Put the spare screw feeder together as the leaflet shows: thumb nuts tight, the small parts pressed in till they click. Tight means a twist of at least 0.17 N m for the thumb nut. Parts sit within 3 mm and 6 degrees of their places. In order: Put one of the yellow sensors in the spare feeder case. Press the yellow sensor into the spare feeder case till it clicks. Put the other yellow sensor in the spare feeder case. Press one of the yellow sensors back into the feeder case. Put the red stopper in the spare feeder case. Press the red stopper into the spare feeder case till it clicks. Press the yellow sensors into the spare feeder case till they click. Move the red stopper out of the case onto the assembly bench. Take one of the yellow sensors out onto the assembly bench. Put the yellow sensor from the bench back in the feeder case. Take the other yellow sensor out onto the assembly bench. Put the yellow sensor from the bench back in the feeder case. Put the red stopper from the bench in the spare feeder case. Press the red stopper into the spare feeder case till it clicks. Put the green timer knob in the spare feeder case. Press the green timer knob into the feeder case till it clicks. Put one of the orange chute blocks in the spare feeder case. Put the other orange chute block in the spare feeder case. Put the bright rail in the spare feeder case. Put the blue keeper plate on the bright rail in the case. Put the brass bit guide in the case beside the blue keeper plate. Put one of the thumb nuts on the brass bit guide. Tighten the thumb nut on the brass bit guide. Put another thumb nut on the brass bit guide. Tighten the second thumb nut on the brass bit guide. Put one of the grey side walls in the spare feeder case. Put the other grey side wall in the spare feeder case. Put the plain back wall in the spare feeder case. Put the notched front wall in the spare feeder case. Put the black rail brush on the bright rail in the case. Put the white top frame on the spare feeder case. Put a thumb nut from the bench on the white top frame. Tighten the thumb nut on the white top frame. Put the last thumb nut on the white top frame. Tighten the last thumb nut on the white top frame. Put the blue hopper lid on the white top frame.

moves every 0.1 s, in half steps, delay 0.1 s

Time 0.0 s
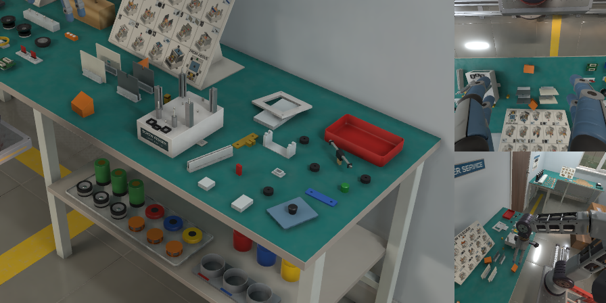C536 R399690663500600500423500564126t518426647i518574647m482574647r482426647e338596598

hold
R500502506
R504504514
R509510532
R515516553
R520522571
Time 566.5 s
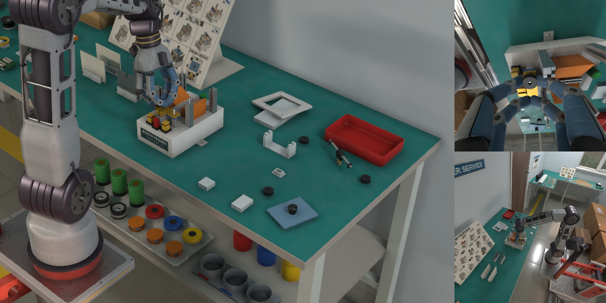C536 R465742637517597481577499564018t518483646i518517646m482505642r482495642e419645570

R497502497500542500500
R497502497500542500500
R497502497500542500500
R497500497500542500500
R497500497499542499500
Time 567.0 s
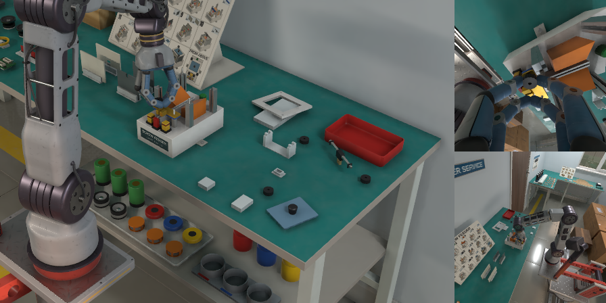C536 R464743636509597476594499533018t518483646i518517646m482505642r482495642e421646573

R496502499499540499500
R496502499500540500500
R496500499500542500500
R496500499500542500500
R496502499500540500500
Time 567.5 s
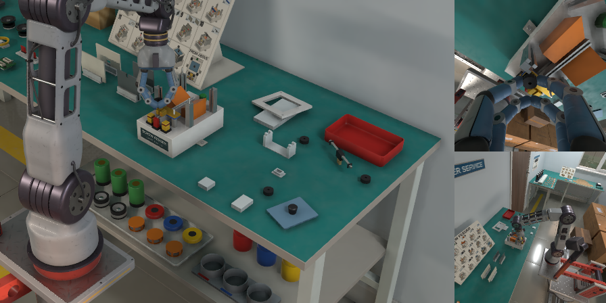C536 R462742636500597474600499498018t518483646i518517646m482505642r482495642e422646575

R494500500500540500500
R494500500499542501500
R496500502499542501500
R496500502500542500500
R496500502500540500500
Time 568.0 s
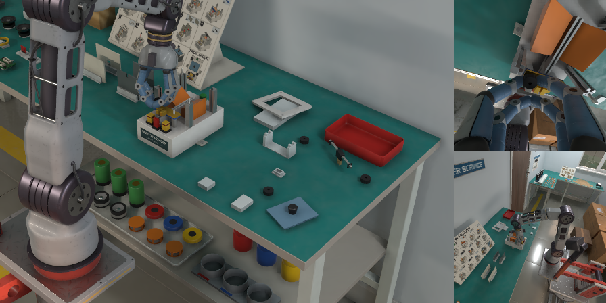C536 R461742637491597476593500463018t518483646i518517646m482505642r482495642e424646576

R496500502500540500500
R496500502500540500500
R496502502500538500500
R497502503500528500500
R499500501500518500500
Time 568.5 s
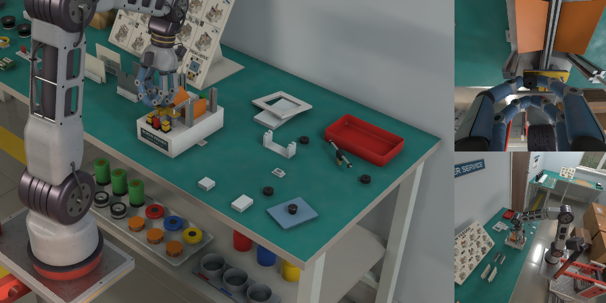C536 R460743637483597480576499434018t518483646i518517646m482505642r482495642e424646575

R499500501
R499500501500504500500
hold
R500500500
hold
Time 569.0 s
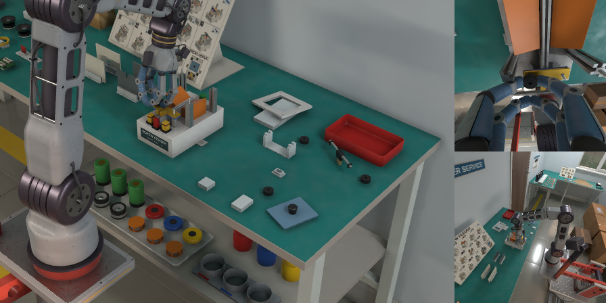C536 R460742637482597481571499430019t518483646i518518647m482506643r482494643e424646575

Rt500512495i500482493m500489495r500510495
Rt500501500i500499500m500499500r500501500
Rt500499500i500501500m500501500r500499500
hold
Rt500499499i500500499m500500499r500500499
Rm500501500r500499500
Rt500495500i500504500m500505500r500495500
Rt500494500i500506500m500511502r500488502
Ri500505500m500512503r500487503
Rt500499500i500501500m500510503r500489503
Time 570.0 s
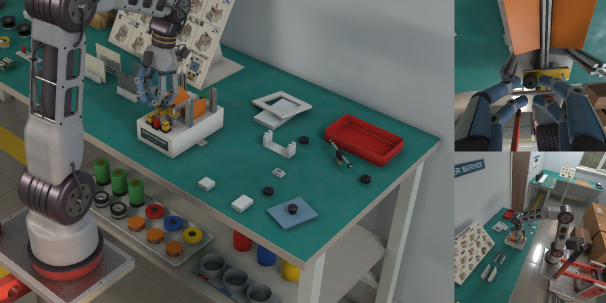C536 R460742637482597481572499430033t518475646i518524647m482516644r482484644e424646575

Rm500507502
hold
hold
Rr500499500
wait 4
R500500500500494500500
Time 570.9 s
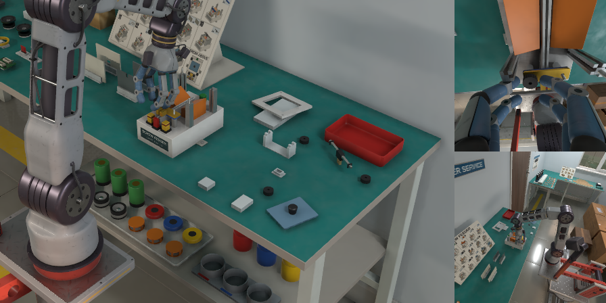C536 R460742637482597481572499430032t518476646i518524647m482523646r482477646e424646575

R501500499500488500500
R503500497500476500500
R503500497500468500500
R503500497500462500500
R503500497500460500500
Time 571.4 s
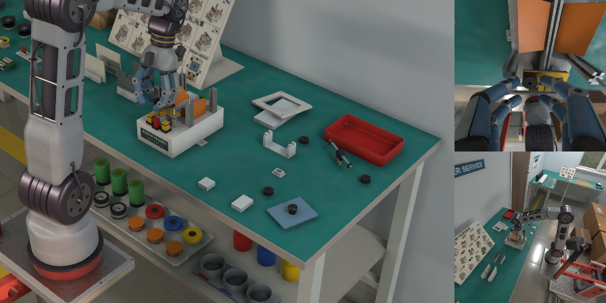C536 R460742637487597478585499447032t518476646i518524647m482523646r482477646e424646575

R503500497500458500500
R504500498500458500500
R504500498500460500500
R504500498500460500500
R503500500500460500500
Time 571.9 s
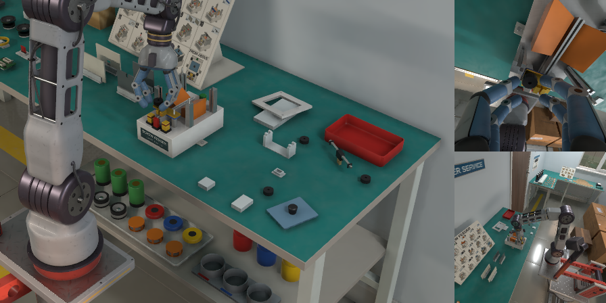C536 R461742636495597475598500480032t518476646i518524647m482523646r482477646e423646575

R504500501500458500500
R504500501500458500500
R506500500500460500500
R506500500500460500500
R506500500500460500500
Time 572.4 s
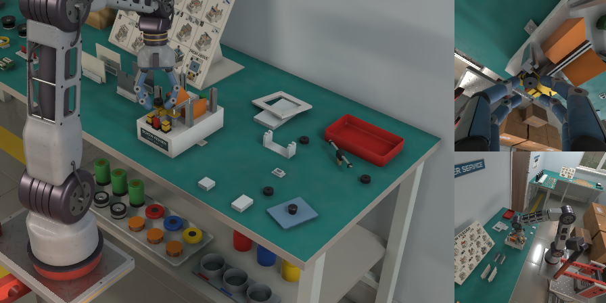C536 R463742636504597474599500515032t518476646i518524647m482523646r482477646e421646574

R504500501500460500500
R504500501500460500500
R503498503500458500500
R503498503500458500500
R503500503500458500500
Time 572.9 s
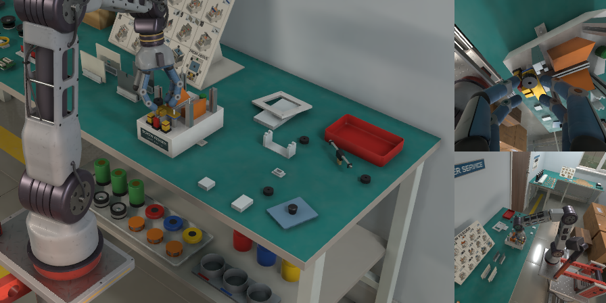C536 R464742637513597477587500549032t518476646i518524647m482523646r482477646e420645572

R503500503500460500500
R503500503500462500500
R503500503500464500500
R503500503500472500500
R501500501501480499500
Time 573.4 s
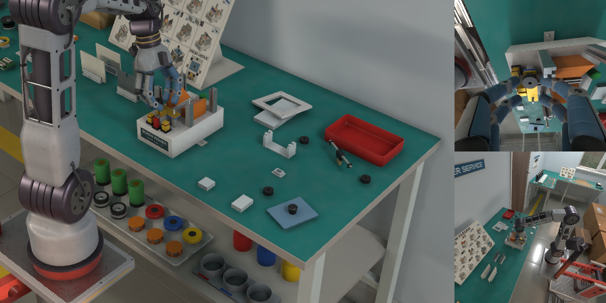C536 R465742637519597482568500574032t518476646i518524647m482523646r482477646e418645569

hold
hold
hold
Rt500503500i500497500m500497500r500503500
Rt500506500i500493500m500493500r500506500
Rt500509500i500490500m500494500r500509500
